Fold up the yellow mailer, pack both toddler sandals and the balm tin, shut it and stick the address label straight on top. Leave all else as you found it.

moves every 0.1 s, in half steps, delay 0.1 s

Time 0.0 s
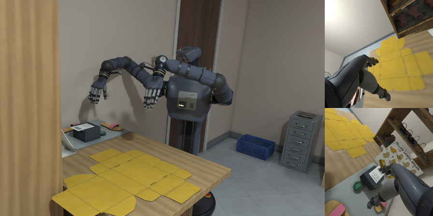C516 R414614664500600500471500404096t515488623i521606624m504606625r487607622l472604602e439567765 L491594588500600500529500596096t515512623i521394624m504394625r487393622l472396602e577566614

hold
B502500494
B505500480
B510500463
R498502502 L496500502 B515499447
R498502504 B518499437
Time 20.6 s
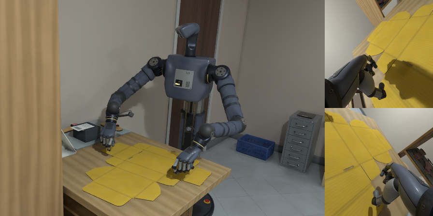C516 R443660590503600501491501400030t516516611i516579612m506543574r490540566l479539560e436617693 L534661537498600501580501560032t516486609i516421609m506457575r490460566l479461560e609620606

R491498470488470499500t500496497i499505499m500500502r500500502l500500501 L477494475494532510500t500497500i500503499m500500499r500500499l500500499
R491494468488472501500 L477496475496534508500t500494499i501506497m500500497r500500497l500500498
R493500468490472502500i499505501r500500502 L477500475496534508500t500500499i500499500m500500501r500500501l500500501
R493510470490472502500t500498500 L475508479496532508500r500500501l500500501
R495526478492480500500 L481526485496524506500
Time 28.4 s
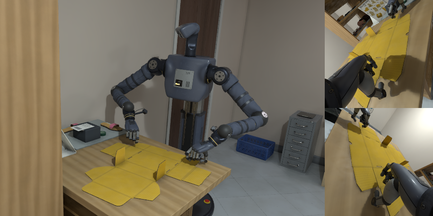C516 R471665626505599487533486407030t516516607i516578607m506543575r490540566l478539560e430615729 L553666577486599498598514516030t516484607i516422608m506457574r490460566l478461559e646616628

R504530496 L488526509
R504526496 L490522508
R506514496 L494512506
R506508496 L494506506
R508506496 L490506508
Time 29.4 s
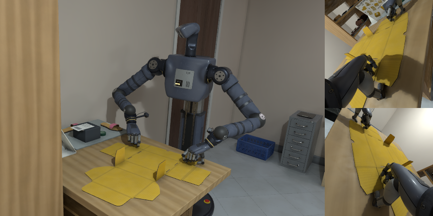C516 R473670625504599487533487407031t513515607i516578607m506543575r490540566l478539560e433618727 L550670580487599497598514516031t513486607i516422608m506457574r490460566l478461559e644620629

R506492498 L492490506t506497499
R508480494t505503499 L492480506
R512468493t506503499 L490470508t506496498
R519460489498504498500 L483464511502496500500
R525454485498508498500t507504498 L477462515502490500500t507496498
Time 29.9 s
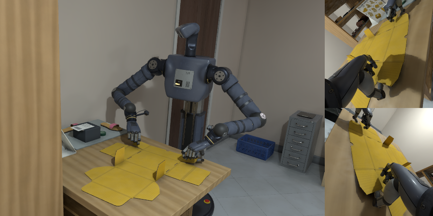C516 R474666625504599487533487407031t513514608i516578607m506543575r490540566l478539560e432617727 L549665580487599497598513516031t513485608i516422608m506457574r490460566l478461559e644618628

R535454479498512498500 L467460521502486502500
R543460476500514496500t508505497 L457462524502486502500t508496498
R549470470500516496500t509505498 L449472528502484502500t509496498
R554484464500520498500t510503498 L445486528502482502500t509497498
R554498460500520498500 L445500528504480502500
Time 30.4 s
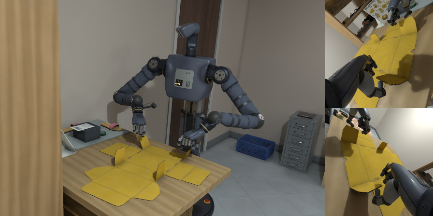C516 R482652620503599486522486403025t516521605i516578607m506543575r490540566l478539560e435622720 L540652585487599495595514528026t517480605i516422608m506457574r490460566l478461559e641620626

R552506464500520500500t505497501 L449508526502480502500t503503501
R547514470500520502500t502495502 L451516526500480500500t502505502
R543520474500520500500t501494502 L453520524500480500500t501506502
R535520479498518500500t498495501 L461518520498484502500t500504501
R527526487498514502500t497497500 L471522515498486500500t499503501
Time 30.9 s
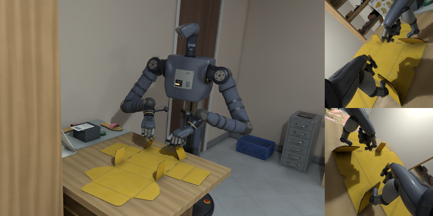C516 R495655611501599487504487401028t522517606i516578607m506543575r490540566l478539560e450633707 L527655592488599494589514544029t523483607i516422608m506457574r490460566l478461559e627632631

R514536495t498497500e518510503 L488534509t497502500
R500546498500502500500t497498500 L502546502t496501500
R494546502t497499500 L506548496t495501500
R492540504t496499499 L506540494t495500500
R494532504t497500499 L506534498t496500499
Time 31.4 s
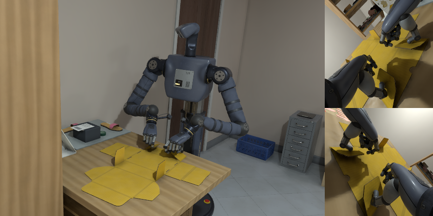C516 R497665610500599486499486401031t518515607i516578607m506543575r490540566l478539560e455637708 L525665593488599493586513548031t518485607i516422608m506457574r490460566l478461559e624636636

R498524502 L504528500t497500499
R498514500 L502516498
R498510500 L500512498t499500500
Rt500499500 Lt500501500
hold
Lt501501500
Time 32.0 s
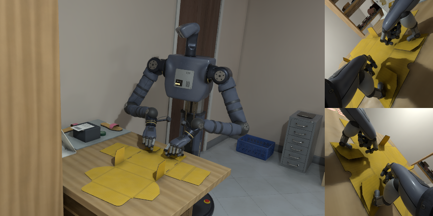C516 R496668611500599486499486401029t515516607i516578607m506543575r490540566l478539560e456637710 L526669593488599493587513548029t514484607i516422608m506457574r490460566l478461559e625636638

R498504498 L500508496
R496482498 L500492496t501501500
R492452500500496500500 L500472496t501501500
R490426500500492500500t501499500 L502450496500502502500t501501500
R490416502500488500500 L504440498500506502500
R474416501500484500500t501500500e449462480 L504434496500510502500
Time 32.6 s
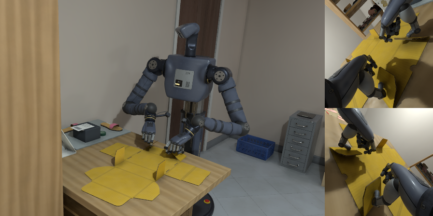C516 R495659611500599487502487401030t515515607i516578607m506543575r490540566l478539560e453635708 L526663592488599494587513548030t515484607i516422608m506457574r490460566l478461559e626635635

R456422502500480500500 L504432490500512500500e498482464
R428448505500482500500t500501500 L495434484500512498500t500499500e484482455
R406478508500486498500 L479442479502512496500
R397496512500486498500 L457468478502506494500
R399504512500488500500 L439494479504502492500
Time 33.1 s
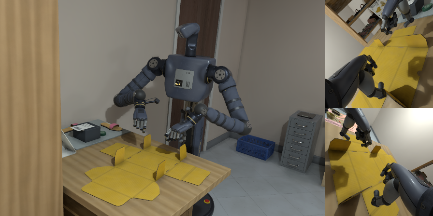C516 R483643612502599486517486402030t516516607i516578607m506543575r490540566l478539560e436622709 L526646589488599494591513539030t516484607i516422608m506457574r490460566l478461559e623630624

R399504512500488500500 L431510479504498490500
R399504510500488500500 L429516479502496492500
R403508510500490500500 L433522481502496492500
R413516510500490500500 L441528483502496492500
R428534505500492500500 L452538488502498496500
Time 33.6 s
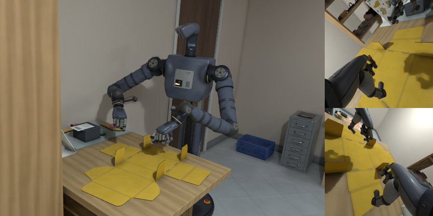C516 R452644614504599487529486405029t516516607i516578607m506543575r490540566l478539560e425609721 L507647583497600499592503540029t516484607i516422608m506457574r490460566l478461559e601630615

R442550499500496500500 L464546494500498498500
R460560494500498500500 L480552497500498498500
R474562491 L494556500
R484562491 L498550502
R490556496 L500538500
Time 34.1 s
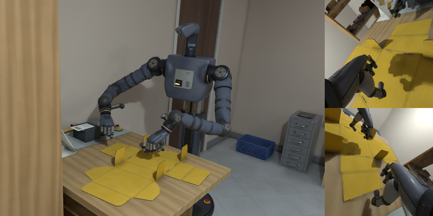C516 R437657614505599487533486407029t516516607i516578607m506543575r490540566l478539560e426610721 L498660581500600500591500541029t516484607i516422608m506457574r490460566l478461559e593632617

R496534498 L502522500
R498510500
hold
hold
R502516498 L500514502
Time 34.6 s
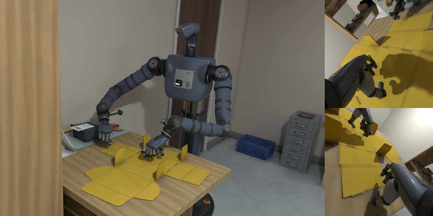C516 R436665613505599487533486407029t516516607i516578607m506543575r490540566l478539560e428613720 L499666581500600500591500541029t516484607i516422608m506457574r490460566l478461559e594633619

R504532494 L498528502
R506528494500498500500 L498532500
R502516496 L500528496
R506506496 L500522498
R508506494 L500526498t500501500
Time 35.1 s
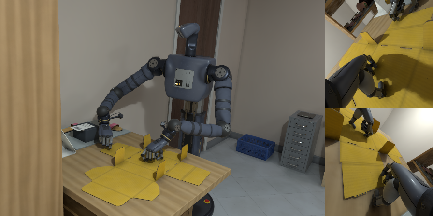C516 R436670612505599487534486407029t516516607i516578607m506543575r490540566l478539560e430615718 L498670581499600500591501542029t516483607i516423607m506457574r490460566l478461559e594634620

R508506490
R509504488
hold
R506504490
Rt502501499
Rt503502499 L500528498
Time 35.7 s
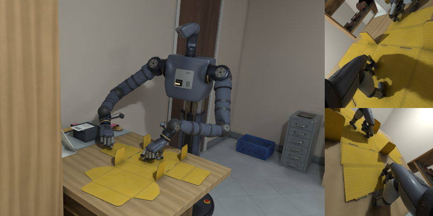C516 R438670612504599487534486407031t514515607i516578607m506543575r490540566l478539560e430616717 L498671581500600499591500542029t516484607i516423607m506457574r490460566l478461559e593633620

Li500498501
Rt504502499 Lt501501501
hold
R506496490t504503499
R506490490 Li499498501
R509480488t505503498
R511472484
R517464481 Li499497501
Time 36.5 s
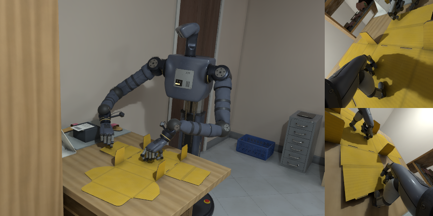C516 R438667612504599487534487407030t514515608i516578607m506543575r490540566l478539560e429615717 L498670581500600499591500542029t516484607i516423607m506457574r490460566l478461559e593633620

R523458479t505503498
R525462477t501500500
R525464477t498498501
R529472477t497498501
R525480481
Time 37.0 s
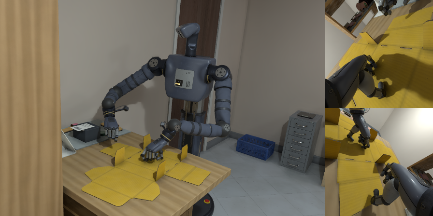C516 R445656607505599487534486407029t518517607i516578607m506543575r490540566l478539560e428614714 L498671581500600499591500542030t516484607i516422607m506457574r490460566l478461559e593633620

R500496496 Lt501502500
R472514511
R455528522
R453534524 Lt502502501
R461542518
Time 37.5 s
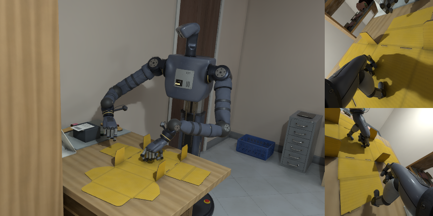C516 R441658610505599487534486407029t516516607i516578607m506543575r490540566l478539560e428613716 L498670581500600499591500542030t516484607i516422607m506457574r490460566l478461559e593633620

R473548513
R490544500 L502528500
R507532488
R515502485
R517472485 Li500499501
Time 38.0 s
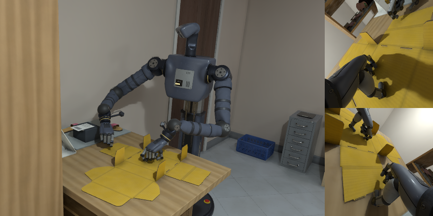C516 R438667611505599487534486407029t516516607i516578607m506543575r490540566l478539560e429615718 L498670581500600499591500541030t516484607i516422607m506457574r490460566l478461559e593633620

R521448483
R527438481
R537432476
R547434468
R554438460
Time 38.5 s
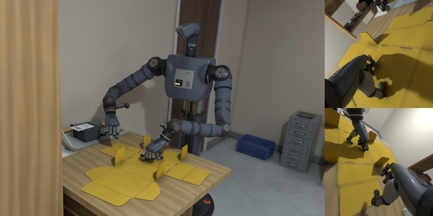C516 R447651607505599487534486407029t516516607i516578607m506543575r490540566l478539560e428613714 L498670581500600499591500542030t516484607i516422608m506457574r490460566l478461559e593633620

R556446456 Li499499501
R558458458
R558472462
R545484468
R531492477 Lt502501500
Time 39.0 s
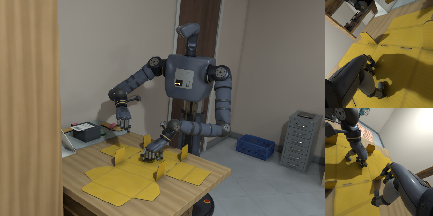C516 R463638597505599487534486407029t516516607i516578607m506543575r490540566l478539560e430613700 L498670581500600499591500541030t516484607i516422608m506457574r490460566l478461559e593633620

R504484492
R482472505
R469460513
R471456515 L502524500
R492470498 L502502500
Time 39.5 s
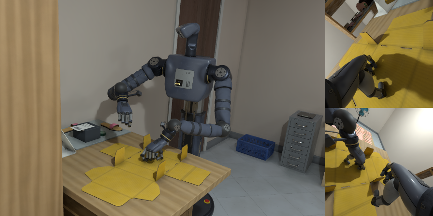C516 R462630598504599487534486407029t516516607i516578607m506543575r490540566l478539560e429611698 L498670581500600499591501541030t516484607i516422608m506457574r490460566l478461559e593633620

R519492481 L502474502t501501500
R539500472502502500500 L500436500i500501500
R549500472502506500500 L502410498t498499500
R555508472504510502500 L521414487500502502500
R559520473506512502500 L541430472500506502500
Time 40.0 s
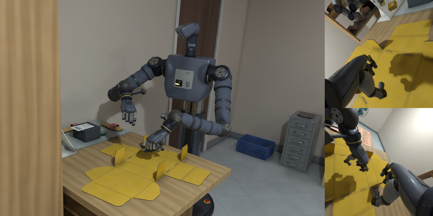C516 R470628593504599488531487406029t516516607i516578607m506543575r490540566l478539560e431610692 L498656580500600500591501541030t516484607i516422608m506457574r490460566l478461559e593631617

R559526471508512500500 L562458457500508504500
R559526473508514500500 L574480447500510506500
R559526475506514502500 L578494445498512506500
R559526477506514502500 L579498443498510506500
R557528478506514502500 L578500445500510506500
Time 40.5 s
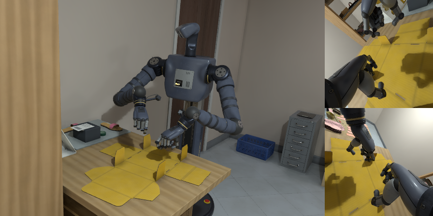C516 R486634585502600495518494402029t516516607i516578607m506543575r490540566l478539560e442614679 L517648568495600498594505533030t516484607i516422608m506457574r490460566l478461559e607626611

R551534480506512502500 L576500445500510504500
R541544486506510502500 L579500443498510504500
R530550489504508500500 L581500441498512506500
R520552493502504500500e518514499 L583500442500512506500
R510552496 L583506444500510504500
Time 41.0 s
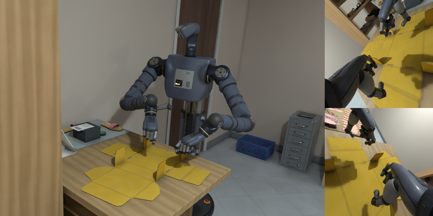C516 R497644582501600500509500400029t516516607i516578607m506543575r490540566l478539560e453619672 L537647553490599498597510524030t516484607i516422608m506457574r490460566l478461559e622619610

R502550498 L570522451498508504500
R500550498 L556540462498506504500
R500548500 L541554476500504502500
R502546502 L527560487500502500500
R502542502 L516558493
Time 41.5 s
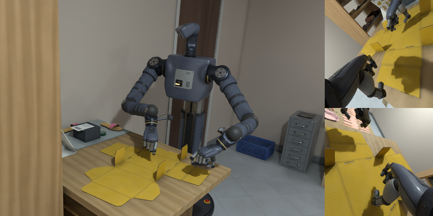C516 R499660581500600500509500400029t516516607i516578607m506543575r490540566l478539560e456622674 L555657542486599498598514517030t516484607i516422608m506457574r490460566l478461559e627617611

R500536500500502500500 L510550494
R500522500 L504530498
hold
hold
hold
hold
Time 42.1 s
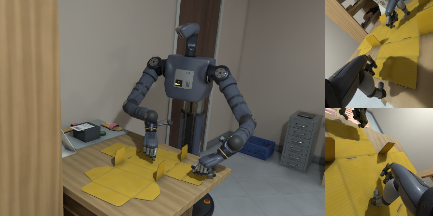C516 R499666581500600500508500400029t516516607i516578607m506543575r490540566l478539560e458625676 L557666541486599498598514517030t516484607i516422608m506457574r490460566l478461559e625620612

R498514500 L496518504
R498528498 L492532508
R500534498500498500500 L492528508
R500532498 L494518504
R498526500 L492510504
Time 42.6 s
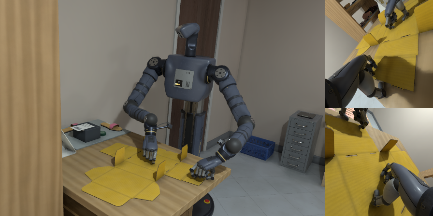C516 R499671580500600500509500400029t516516607i516577607m506543575r490540566l478539560e459626676 L556670542486599498598514517030t515484607i516422608m506457574r490460566l478461559e624621613

R496530500 L488508503
R496532500t500499500 L486508503t502501500
L482508505t503500500
L482508505
Rt501498501 Lt505498499
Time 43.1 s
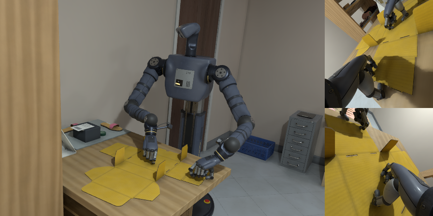C516 R499671580500600500509500400029t515517606i516578607m506543575r490540566l478539560e459626676 L555670543487599497598514517031t512485607i516422608m506457574r490460566l478461559e623621613

Ri500501501 Lt506498499
Lt507497499
Rt502498501 Lt508497499
hold
Lt508496498
L484500503t509496498
L484492503t509496498
Rt503498500 L482480505
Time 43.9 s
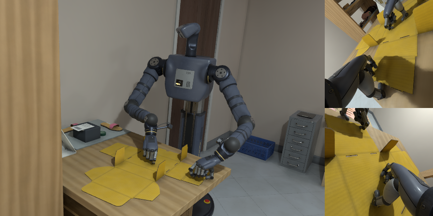C516 R499671580500600500509500400029t515516607i516577607m506543575r490540566l478539560e459626676 L555670543487599497598513516031t513485608i516422608m506457574r490460566l478461559e623621613

Ri499502501 L480472507t509496497
L473466513t509495497
Ri499502502 L469466517
L480480509t502499499
Rt503498501 Lt495503501
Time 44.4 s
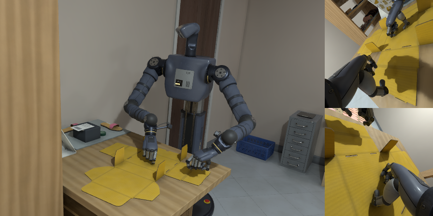C516 R499671580500600500509500400029t516516607i516578607m506543575r490540566l478539560e459626676 L550661545486599497598514516026t523480605i516422608m506457574r490460566l478461559e624620612

R498532502 Lt493504502
Lt495503501
Ri499503501
hold
Rt502498500 L498506494
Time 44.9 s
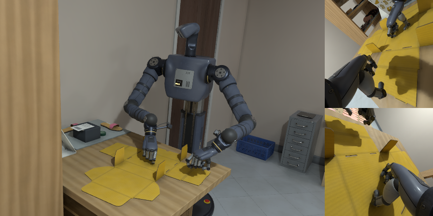C516 R498671580500600500509500400029t516516607i516577608m506543575r490540566l478539560e459626676 L551660545486599497598514516030t516484607i516422608m506457574r490460566l478461559e625620612

R498532502 L496508490
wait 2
R498532502
Rt501498501
hold
L502508494500512500500
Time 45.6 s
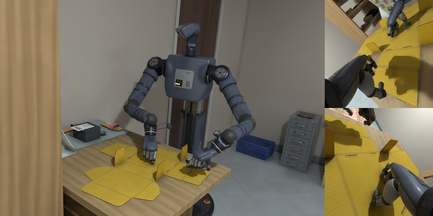C516 R498671580500600500509500400029t516516607i516578607m506543575r490540566l478539560e459626676 L551661545486599497598514517030t516484607i516422608m506457574r490460566l478461559e624620612

L508512494502526502500
Ri499503501 L510514496502532502500
L510514496502534502500
L510512496502534502500
L510512496502534502500
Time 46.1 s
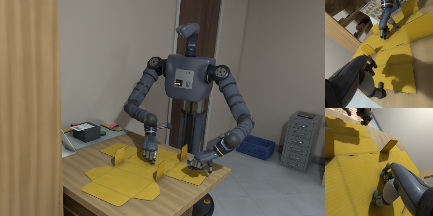C516 R499671580500600500509500400030t516516607i516578607m506543575r490540566l478539560e459626676 L553663545484599501599516494030t516484607i516422608m506457574r490460566l478461559e620618608

L510512494500534502500
L510512494500534502500
L510512494502534502500
L508512494502534502500
L502518498502522500500
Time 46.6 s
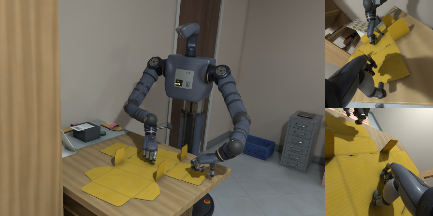C516 R499671580500600500509500400030t516516607i516578607m506543575r490540566l478539560e459626676 L556665545483598507591519462030t516484607i516422608m506457574r490460566l478461559e612613601

L494528500502508500500
L494528500
L494522498
L492514498
L490510502
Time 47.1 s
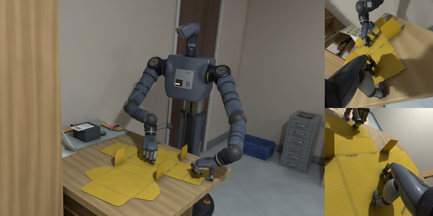C516 R499671580500600500509500400030t516516607i516578607m506543575r490540566l478539560e459626676 L556669546483598509586520453030t516484607i516422608m506457574r490460566l478461559e606612599

Rt501498500 L486510503
L484510505
Ri499502502 L484510505
hold
Lt500497499
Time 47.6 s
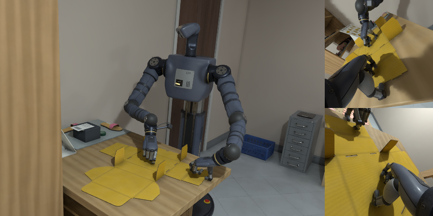C516 R499671580500600500509500400030t516516607i516578607m506543575r490540566l478539560e459626676 L554669547483598508587519454032t516486608i516422608m506457574r490460566l478461559e607613599

Lt500496499
Ri500502501
Lt500495499
hold
L488506503t500494498
L488498503
L486492503
Rt502499501 L484488503t500494497
L484492503t500493497
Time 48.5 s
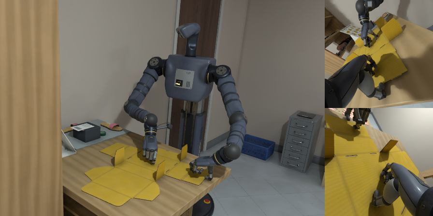C516 R499671580500600500509500400030t516516607i516578607m506543575r490540566l478539560e459626676 L555669547483598508587519454032t516486608i516422608m506457574r490460566l478461559e607613600

Lt500493496
hold
Lt500493496
Ri500501502 L484502505t500493496
L482494505
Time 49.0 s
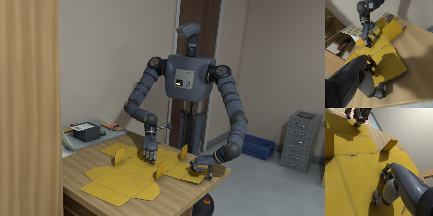C516 R499671580500600500509500400030t516516607i516578607m506543575r490540566l478539560e459626676 L555667547483598508587519454031t516485608i516422608m506457574r490460566l478461559e608613599

L480486507t500493496
L474476511
Rt501500500 L467470517t500494496
Ri500502501 L459470520502498500500
L453476522502494500500
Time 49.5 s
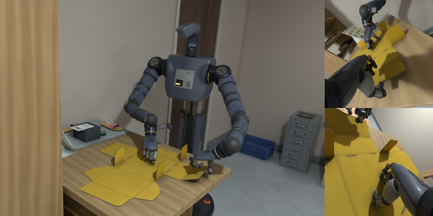C516 R499671580500600500509500400030t516515607i516578608m506543575r490540566l478539560e459626676 L553660548483598508587518454029t516483606i516422608m506457574r490460566l478461559e610612600

L447484524504490502500t500496497
L449494522504486502500t500498498
L472512505504478500500t499501499
L505532484502472498500t499504501
L531542467502468496500t498506502
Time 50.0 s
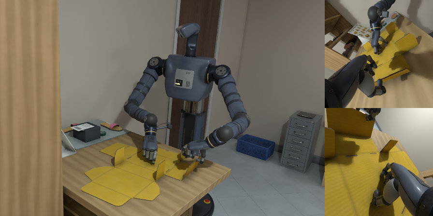C516 R499671580500600499509499400030t515517607i516579608m506543575r490540566l478539560e459626676 L545652551483598505592518465022t517476603i516422608m506457574r490460566l478461559e613615603

Ri500500501 L544546458502464496500t499507502
L540550462502462498500t499506501
Rt502499501 L531548469500464496500t500504501
R498532502 L513544485500466498500t500502500
Ri499500501 L492536496500470500500t501500500
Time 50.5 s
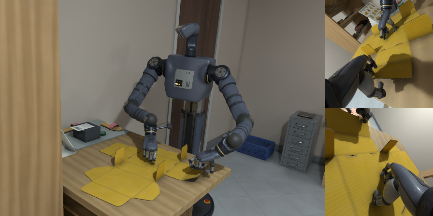C516 R498671580500600499509499400030t516516607i516578608m506543575r490540566l478539560e459626676 L555663543486599500599514497030t515484607i516422608m506457574r490460566l478461559e620618608

L480510501500478500500
L478478503500484498500
L476454507500490498500e516490499
R496532502t501499501 L469444513e512486493
L461438516
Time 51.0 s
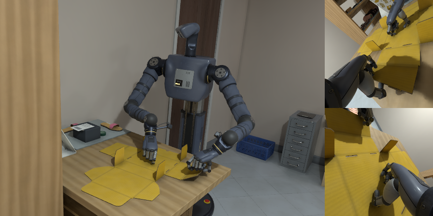C516 R499671580500600500509500400030t516516607i516578608m506543575r490540566l478539560e459626676 L551660544487599497598514517030t516484607i516422608m506457574r490460566l478461559e624620612

Ri500499501 L453438522
L445442528
L436448533
L433458533
L435468531
